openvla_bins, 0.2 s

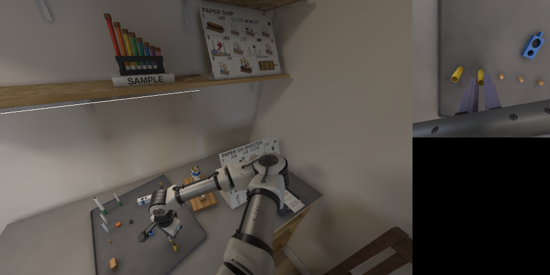R -151 405 573, 0 85 52, -88 -25 40, 11. Base. Head 0 31. Camera 697, 0 -85 -52

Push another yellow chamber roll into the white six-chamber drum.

128 109 116 128 128 128 16 128 128 128 128 128
